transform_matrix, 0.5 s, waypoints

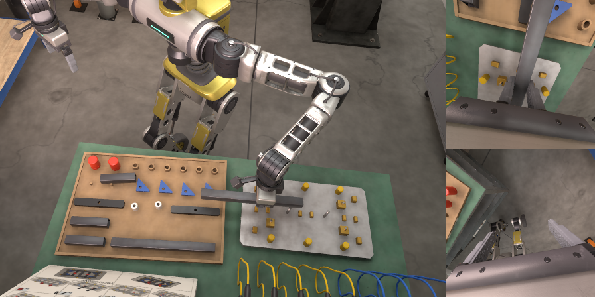R 343 -212 226, 0 0 -100, 0 -100 0, 110. L 236 524 100, 0 -1 -100, -80 -61 0, 25. Base. Camera 639 666 1032, -42 -31 -85, -66 75 6
right matrix: 1.000 0.000 0.000 0.343 0.000 -1.000 0.001 -0.212 0.000 -0.001 -1.000 0.226; gripper: 0.110
left matrix: 0.605 -0.796 0.002 0.236 -0.796 -0.605 -0.006 0.524 0.006 0.002 -1.000 0.100; gripper: 0.025
base: 0.000 0.000 0.000

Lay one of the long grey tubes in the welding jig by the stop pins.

right matrix: 1.000 0.000 0.000 0.343 0.000 -1.000 0.001 -0.213 0.000 -0.001 -1.000 0.226
left matrix: 0.597 -0.803 0.000 0.087 -0.803 -0.597 -0.001 0.624 0.001 0.000 -1.000 0.089; gripper: 0.000
